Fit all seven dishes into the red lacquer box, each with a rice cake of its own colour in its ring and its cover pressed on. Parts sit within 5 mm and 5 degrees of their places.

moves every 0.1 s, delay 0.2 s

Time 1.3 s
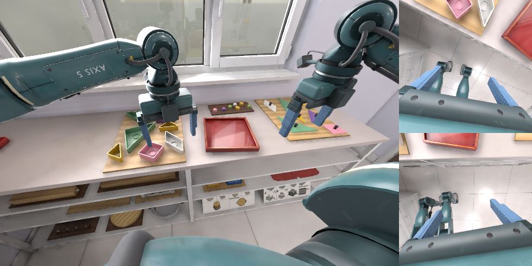C541 R566560322501600503594498535110e622539286 L481572323497600501594503535110e418527284 E479540

hold
B502499497
B505496489
B511492478
B516488467
B521485457
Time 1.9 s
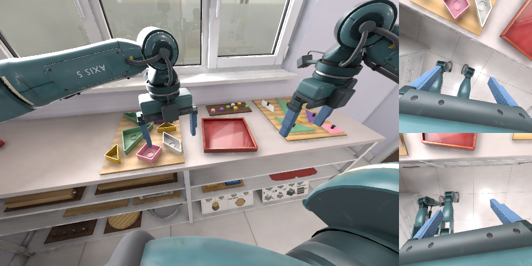C541 R566560322501600503594498535110e622539286 L481572323497600501594503535110e418527285 E479540

B525481449
B529478441
B532476434
B534473428
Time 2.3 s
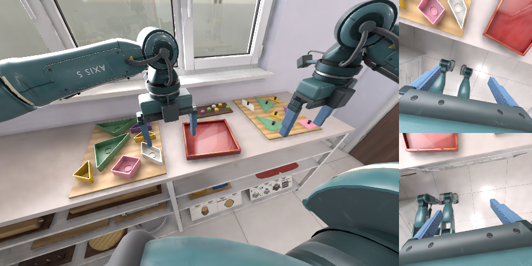C541 R566560322501600503594498535110e622539286 L481572323497600501594503535110e418527284 E479540

B536472425
B537471423
B537471422
B536471423
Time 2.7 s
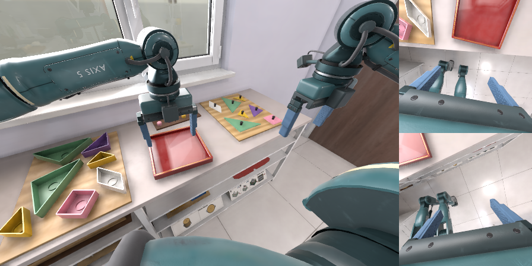C541 R566560322501600503594498535110e622539286 L481572323497600501594503535110e418527284 E479540

B535472426
B533474430
B531476435
B528478442
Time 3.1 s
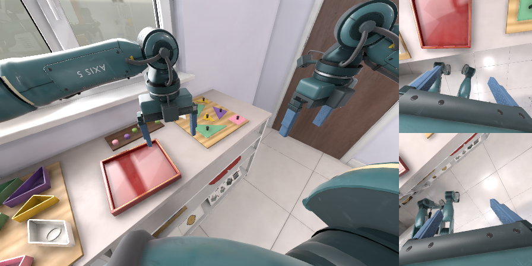C541 R566560322501600503594498535110e622539286 L481572323496600500594503535110e418527284 E479540

B524482451
B519486460
B515489469
B510493480
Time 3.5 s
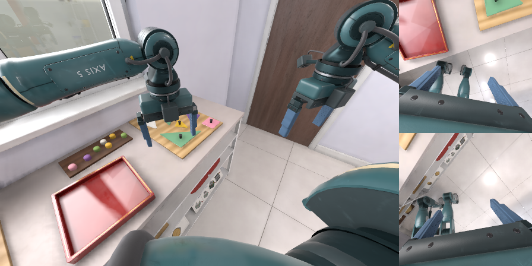C541 R566560322501600503594498535110e622539286 L481572323496600500594503535110e418527284 E479540

B504497491
hold
hold
hold
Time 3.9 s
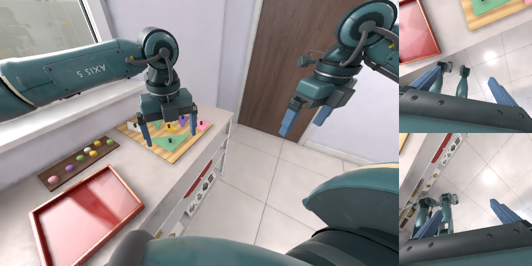C541 R566560322501600503594498535110e622539286 L481572323496600501594503535110e418527284 E479540

hold
E505501
E523504
E553508
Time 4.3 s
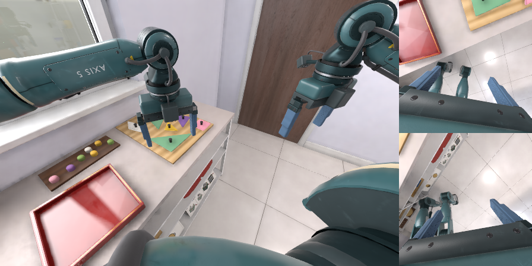C541 R566560322501600503594498534110e622539285 L481572323497600501594503535110e418527285 E479541

E588513
E617518
E635521
E641522
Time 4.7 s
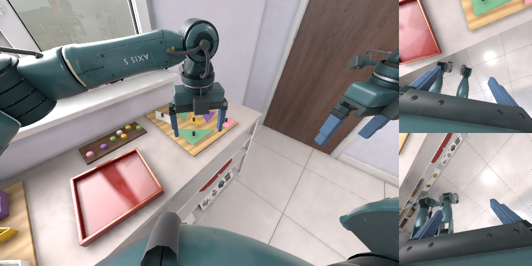C543 R587560303502600502599498510110e632538254 L505571325497600501599503511110e434526303 E493543

E634521
E614518
E583513
hold
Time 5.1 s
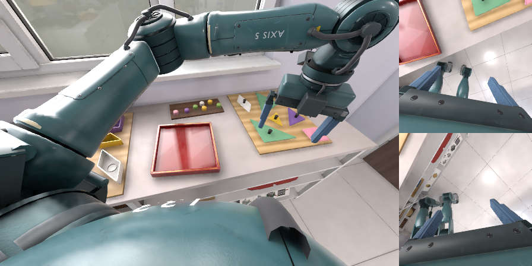C549 R614558235503600501585498447110e620536169 L562569303498600503585503448110e493524329 E531549

hold
hold
hold
hold
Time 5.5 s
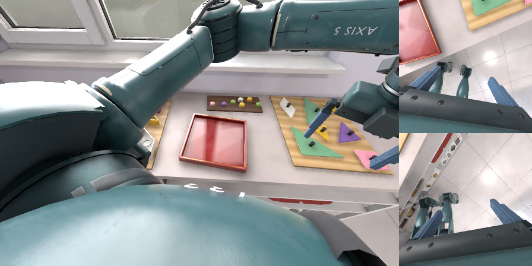C550 R613557217503600500575498434110e608535151 L573569292499600503576503435110e509524329 E540550

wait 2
L497500502500498500500
L493501505500496500491
L486503510500494500500
L479506514500491500483
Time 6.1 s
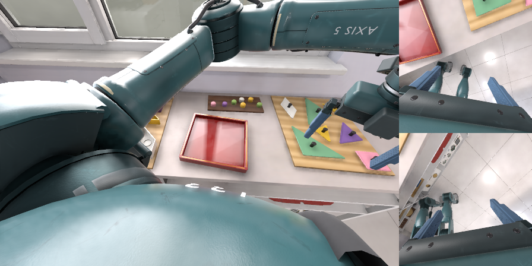C550 R613557217503600500575498434110e608535151 L572569293499600503578503437108e508524330 E540550

L472509520500487500500
L467511524500484500487
L466509525500483500500
L466508526500483501486
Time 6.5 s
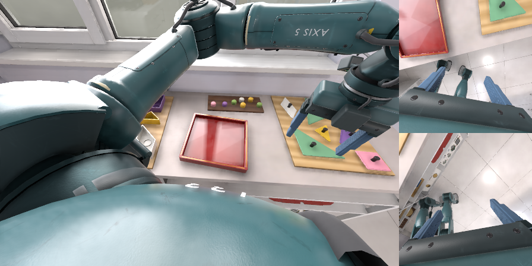C550 R613557217503600500575498434110e608535150 L560573301499600503588503452082e496526338 E540550

L465510527500483501500
L465511527500482501486
L465509526500482500500
L464507526500483500487
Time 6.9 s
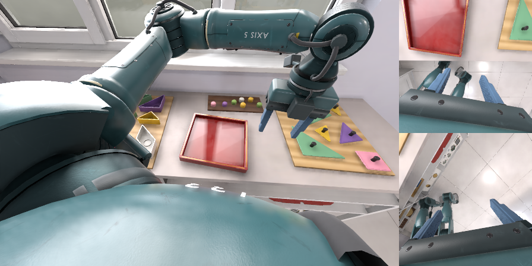C550 R613557217503600500575498434110e608535150 L545577313498600503597503477059e478529346 E540550

L462508526500483501500
L462510526500483501487e454504503
Re500500500 L464509525500483500500
L467507524500483500491
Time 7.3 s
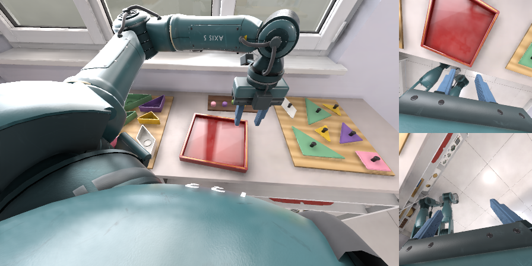C550 R613557217503600500575498434110e608535150 L529581324497600502600503504038e458532349 E540550

L472507522500486501500
L478507518500489501500
L485505513500492500500
L491503508500495500500
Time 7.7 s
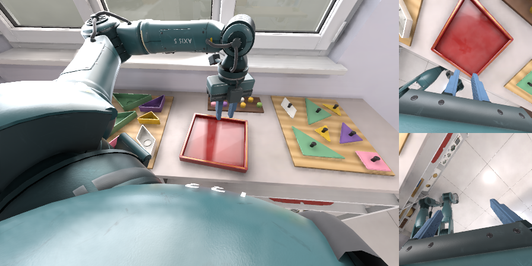C550 R613557217503600500575498434110e608535150 L517584333497600501597503525029e443534347 E540550

L496501504
L499500501500500500503
L500500500
L500500500500500500495
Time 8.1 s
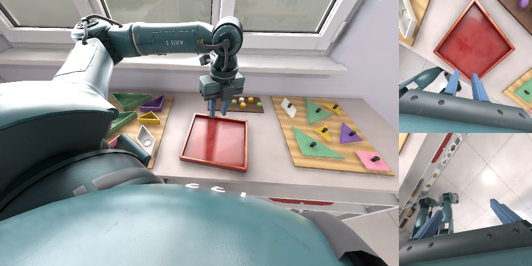C550 R613557217503600500575498434110e608535150 L515585336497600501596503529029e440535346 E540550

hold
hold
hold
L498501501500499500500
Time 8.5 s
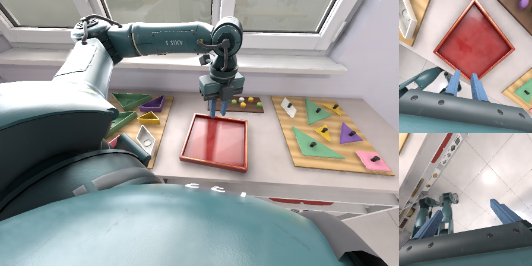C550 R613557217503600500575498434110e608535150 L514585336497600501596503529026e440535346 E540550

L495501504500497500500
L489502508500493500500
L484502512500490500500
L478502515500487500500
L474503517500485500500
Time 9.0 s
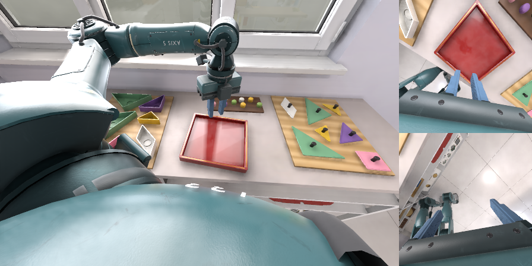C550 R613557217503600500575498434110e608535150 L512585338497600501594503534026e437535346 E540550

L471504519500483500500
L470505521500483500500
L470506522500482501500
L471506521500483501500
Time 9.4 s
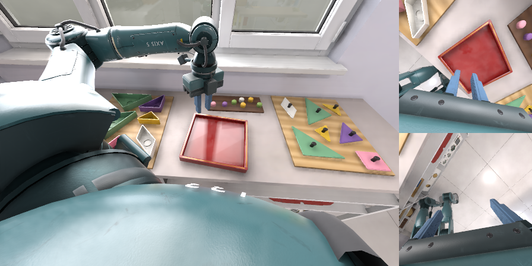C550 R613557217503600500575498434110e608535150 L500587346497600499582503557026e423537340 E540550

L470504520501483500500
L470503519501482500500
L471503519500482500500
L471503520500483500500
